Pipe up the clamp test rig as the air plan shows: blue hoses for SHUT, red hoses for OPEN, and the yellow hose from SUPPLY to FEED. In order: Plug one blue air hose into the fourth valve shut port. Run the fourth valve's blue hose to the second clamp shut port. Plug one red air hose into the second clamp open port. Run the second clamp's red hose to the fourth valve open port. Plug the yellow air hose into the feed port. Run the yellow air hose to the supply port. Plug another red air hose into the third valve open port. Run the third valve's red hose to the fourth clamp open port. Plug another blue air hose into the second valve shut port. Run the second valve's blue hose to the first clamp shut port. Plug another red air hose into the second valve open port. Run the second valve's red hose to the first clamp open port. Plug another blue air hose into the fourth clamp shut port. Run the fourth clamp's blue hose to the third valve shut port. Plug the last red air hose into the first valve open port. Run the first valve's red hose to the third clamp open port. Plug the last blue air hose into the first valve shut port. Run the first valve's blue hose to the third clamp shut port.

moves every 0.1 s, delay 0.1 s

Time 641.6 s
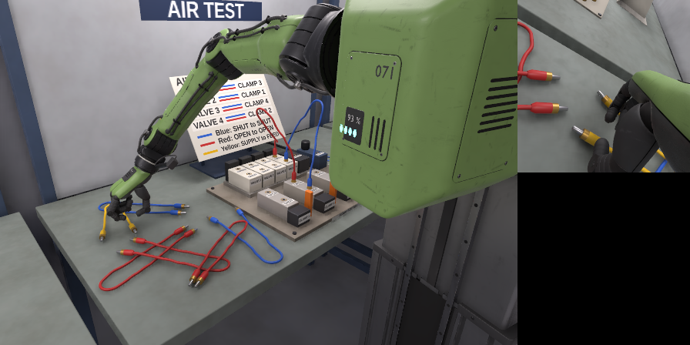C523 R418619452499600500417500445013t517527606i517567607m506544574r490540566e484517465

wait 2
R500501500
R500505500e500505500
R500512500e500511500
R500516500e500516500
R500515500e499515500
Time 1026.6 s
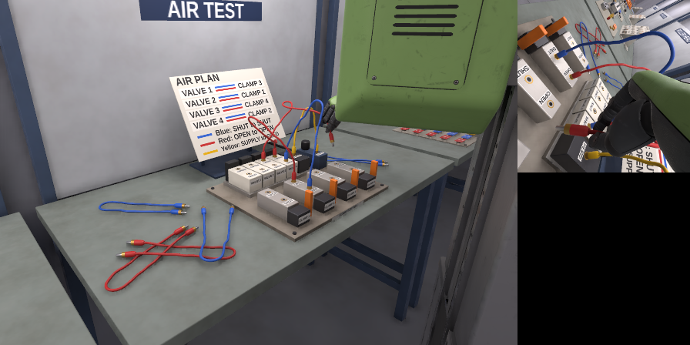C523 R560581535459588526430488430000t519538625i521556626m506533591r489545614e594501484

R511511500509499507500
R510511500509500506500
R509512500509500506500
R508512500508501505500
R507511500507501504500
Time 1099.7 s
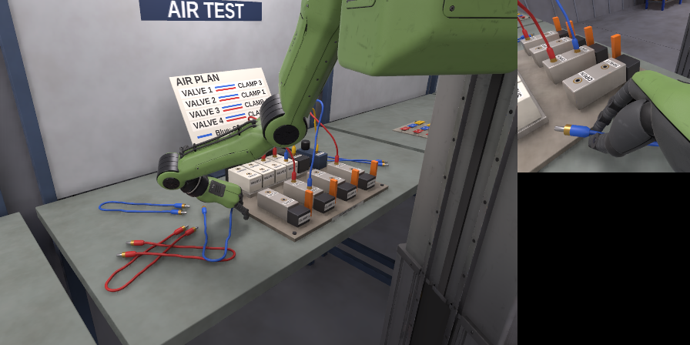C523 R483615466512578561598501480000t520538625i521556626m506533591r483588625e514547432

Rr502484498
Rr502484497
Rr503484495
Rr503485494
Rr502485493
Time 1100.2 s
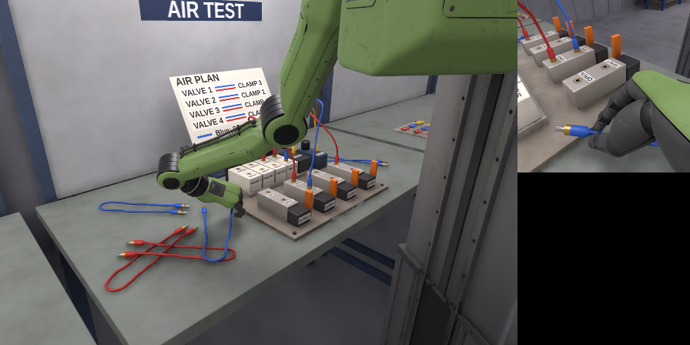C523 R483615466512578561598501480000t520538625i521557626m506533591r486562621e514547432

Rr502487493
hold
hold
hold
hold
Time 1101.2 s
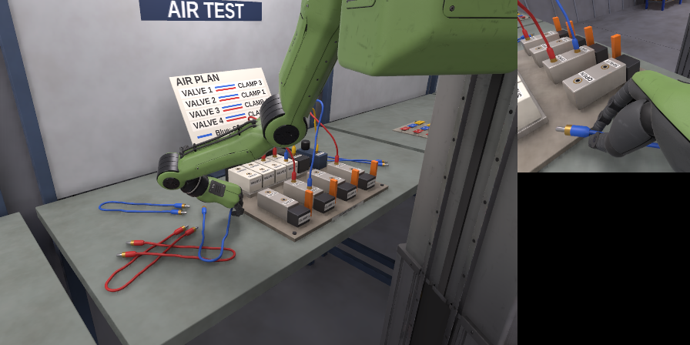C523 R483615466512578561598501480000t520538625i521557626m506533591r488558620e514547432

hold
hold
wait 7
Rr501487496
Rr501485494
Rr501485493
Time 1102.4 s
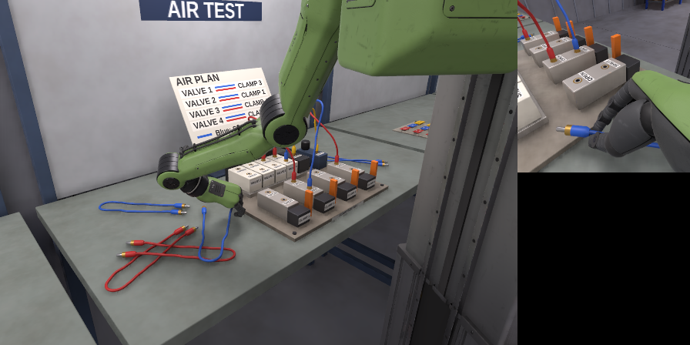C523 R483615466512578561598501480000t520538625i521557626m506533591r487561621e514547432

Rr502488493
hold
hold
hold
hold
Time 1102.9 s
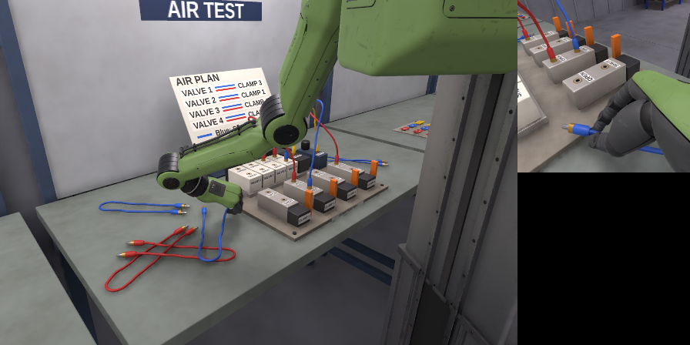C523 R483615466512578561598501480000t520538625i521557626m506533591r490544612e514547432

hold
hold
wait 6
R499499500501500502500
R497498501502501503500
R495497502503502504500
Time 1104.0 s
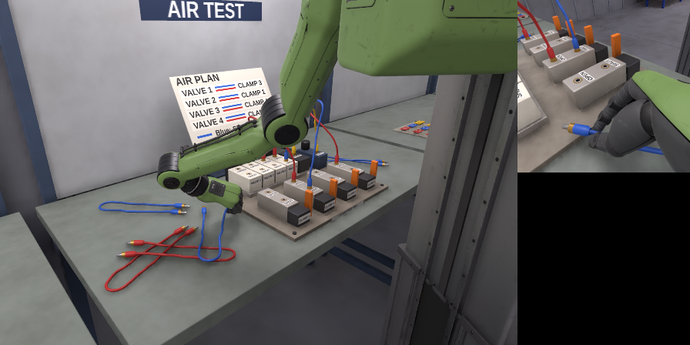C523 R483615467511578562598503480000t520538625i521557626m506533591r490543612e515547432

R494496501504503505500
R493495501505503506500
R492495502505504507500
R491494503506505508500
R490493503507505509500
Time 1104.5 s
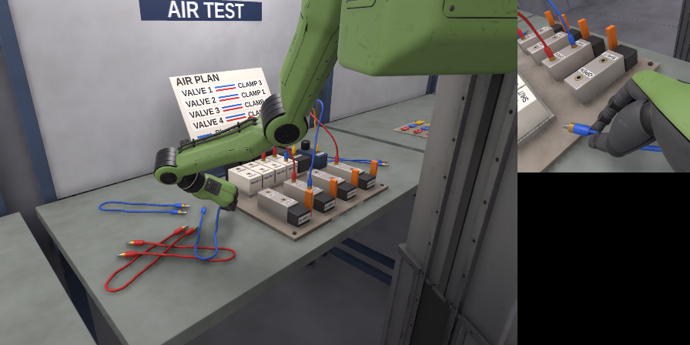C523 R479613468506573568595515474000t520538625i521557626m506533591r490543612e515547433

R490493502507506510500
R490492502508506511500
R490491502508506511500
R491492502507506510500
R492492502507507510500
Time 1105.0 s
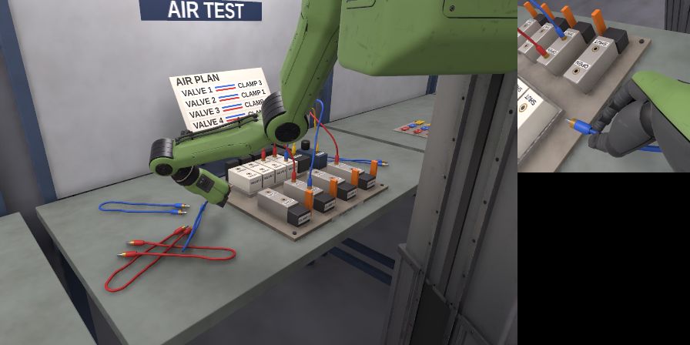C523 R473608470501563577587538468000t520538625i521557626m506533591r490543612e515546434

R492492502507507510500
R492492502507507511500
R493491502507507511500
R494491501506507510500
R495492501506507510500
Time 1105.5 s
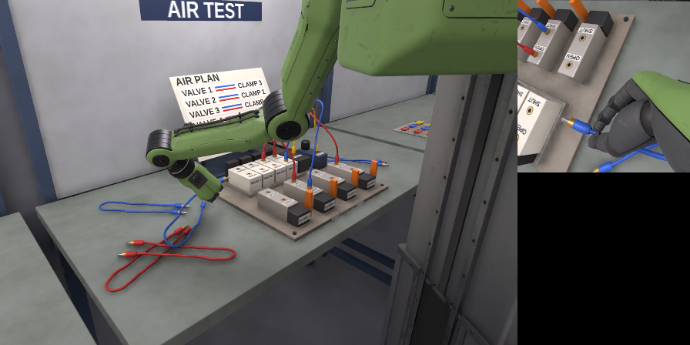C523 R469603471501553585573558463000t520538625i521557626m506533591r490543612e516546436

R495491502506507511500
R495491502506507511500
R495491501506508510500
R496491501506508510500
R496491501506508510500
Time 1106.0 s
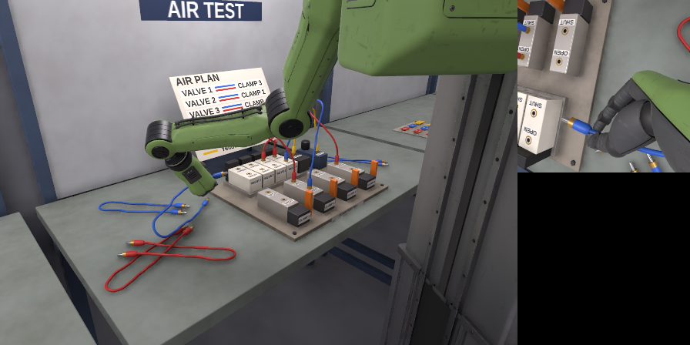C523 R466598472504543590554575462000t520538625i521557626m506533591r490543612e517545438

R497492501505508510500
R497491501505508511500
R497491501505508511500
R497491501505508510500
R498491501505508510500
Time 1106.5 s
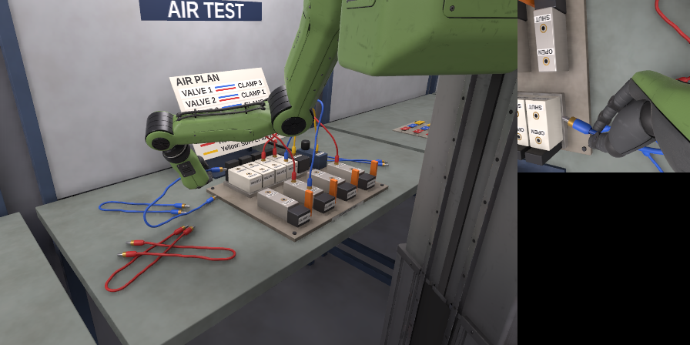C523 R465593473510535593532588463000t520538625i521557626m506533591r490543612e519544440

R498491500505508511500
R498491500505508511500
R498490501504509510500
R498490501504509510500
R498490501504508511500
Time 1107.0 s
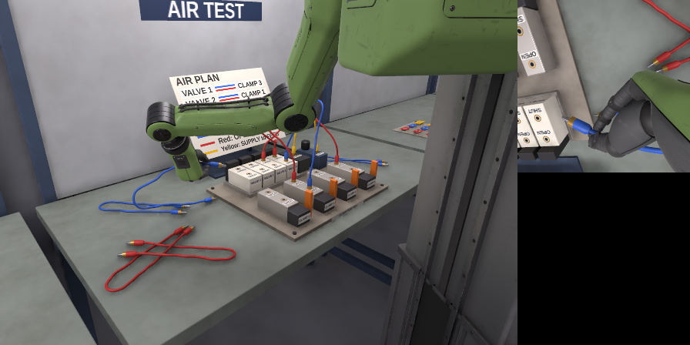C523 R464587473518530594508594468000t520538625i521557626m506533591r490543612e520543443

R499490501504508511500
R500490501504508511500
R500491501504509511500
R499490501504509511500
R499490501504508510500
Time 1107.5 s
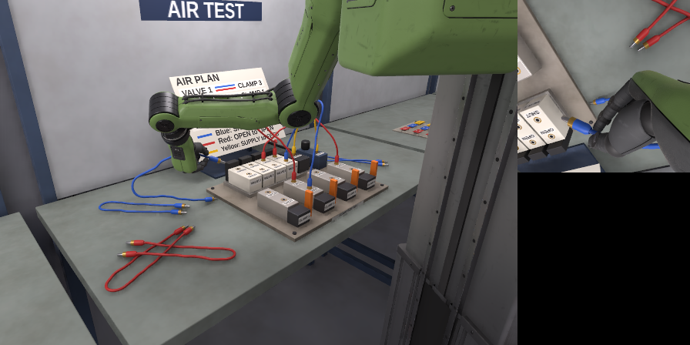C523 R464582474527528592483596476000t520538625i521557626m506533591r490543612e522541446

R499490501503508510500
R499490500503508511500
R500490500503508511500
R500490501503508511500
R499490501503509512500
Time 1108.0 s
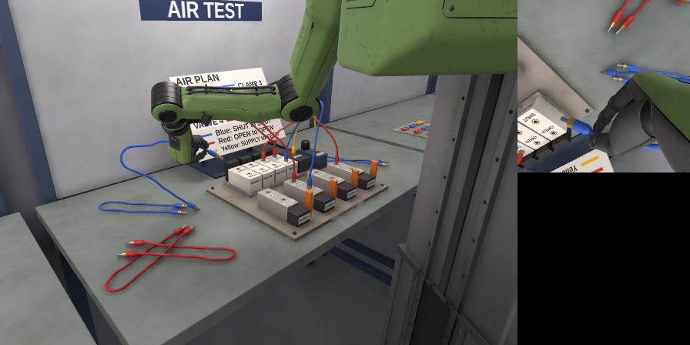C523 R464577474535529589461591486000t520538625i521557626m506533591r490543612e523539450

R499489501503508512500
R499489502503508511500
R500490502503508511500
R500490501503508511500
R500489501503508512500
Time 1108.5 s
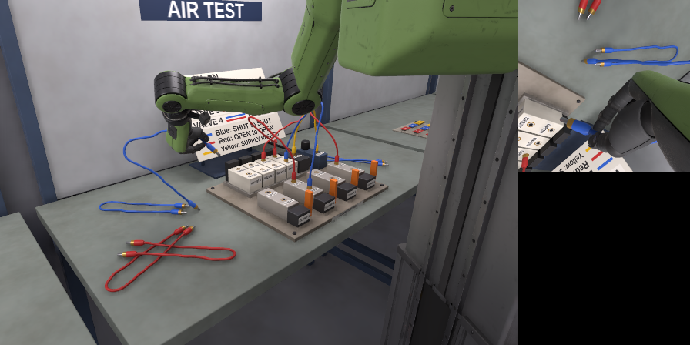C523 R464572475542533584440580498000t520538625i521557626m506533591r490543612e524536454

R499489502503508512500
R499489502503508511500
R500489502503507511500
R500489502503507512500
R499489502502507512500
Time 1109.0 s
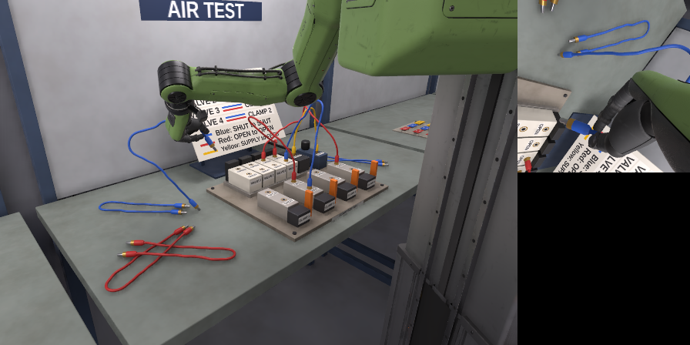C523 R463566475546539580425565512000t520538625i521557626m506533591r490543612e526532459

R499488502502507512500
R500488502502507512500
R500489502502507512500
R500490502502507511500
R500490502502506510500
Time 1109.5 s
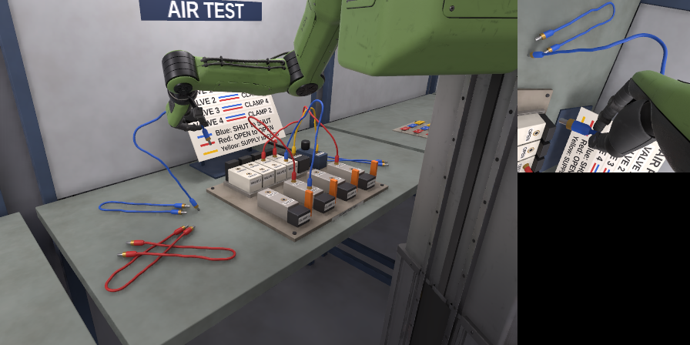C523 R463560476547547575415546525000t520537625i521557626m506533591r490543612e527527464

R499491502502505509500
R499492501501504508500
R499493501501504508500
R500493501501503507500
R500494501501502505500
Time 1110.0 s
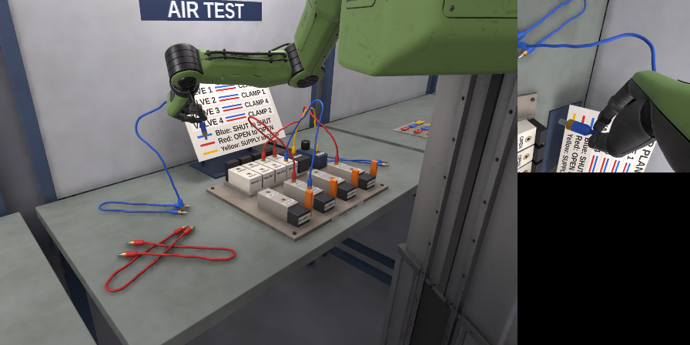C523 R463556477545553572411531533000t520537625i521557626m506533591r490543612e527522467

R500496501501502504500
R499496501501502504500
R499496500501502504500
hold
hold
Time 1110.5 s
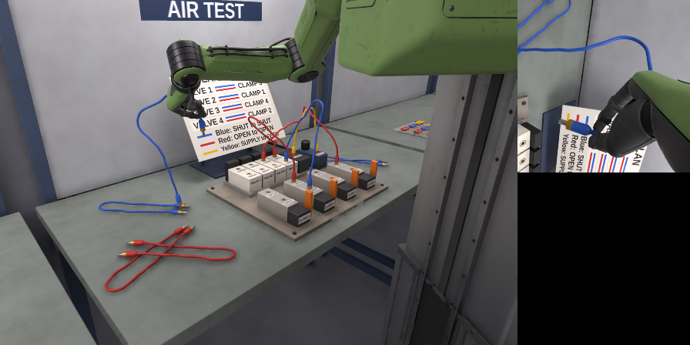C523 R462554478543555571410523537000t520537625i521557626m506533591r490543612e527520469

R500500500500500500500
hold
hold
hold
hold
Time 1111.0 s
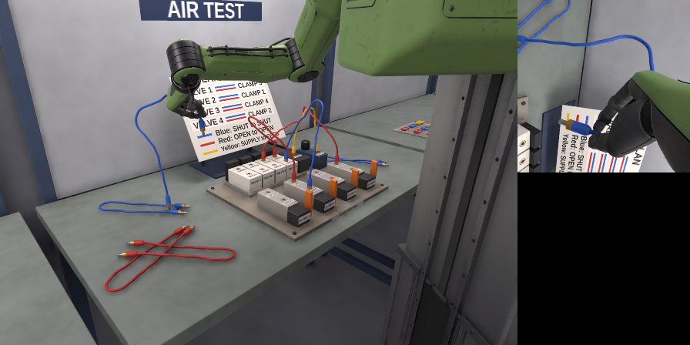C523 R462554478544555571410523537000t520537625i521557626m506533591r490543612e527520469

hold
hold
hold
hold
hold
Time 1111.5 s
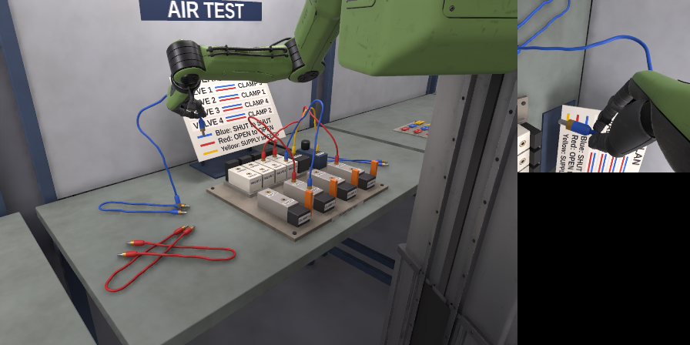C523 R462554478544555571410523537000t520537625i521557626m506533591r490543612e527520469

hold
hold
hold
hold
hold
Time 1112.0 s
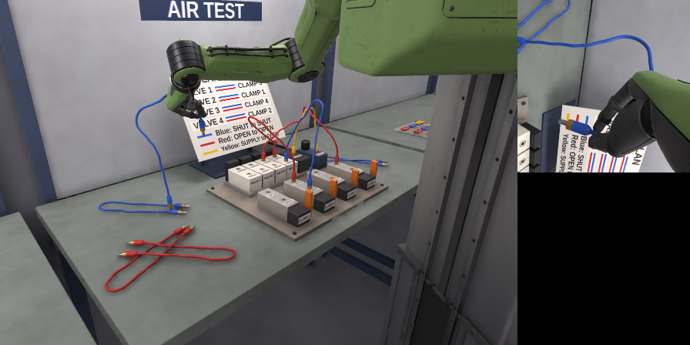C523 R462554478544555571410523537000t520537625i521557626m506533591r490543612e527520469

hold
hold
hold
hold
hold
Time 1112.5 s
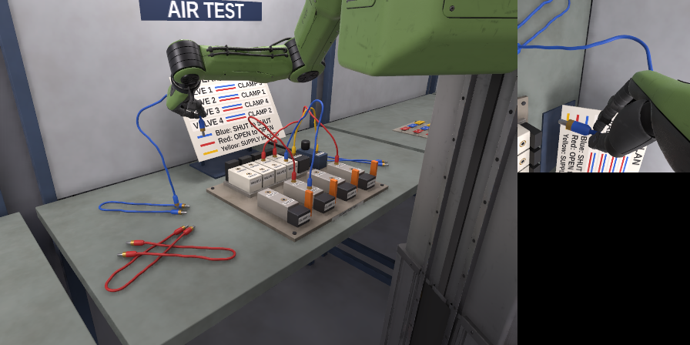C523 R462554478544555571410523537000t520537625i521557626m506533591r490543612e527520469

hold
hold
hold
hold
hold
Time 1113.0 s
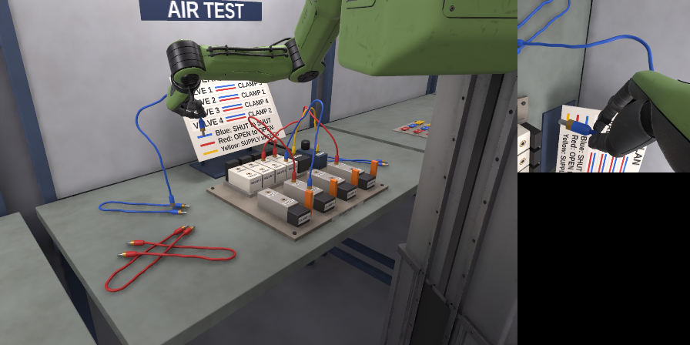C523 R462554478544555571410523537000t520537625i521557626m506533591r490543612e527520469

hold
hold
hold
hold
hold
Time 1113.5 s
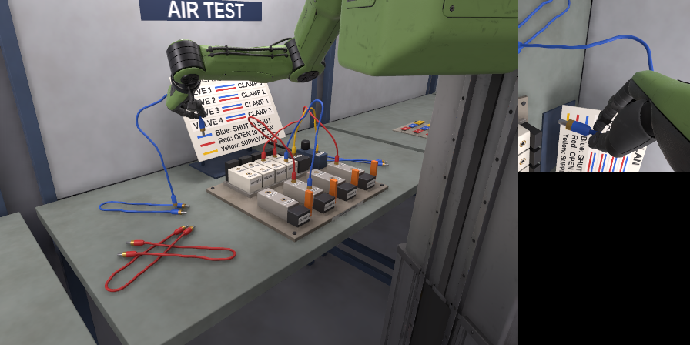C523 R462554478544555571410523537000t520537625i521557626m506533591r490543612e527520469

hold
hold
hold
hold
hold
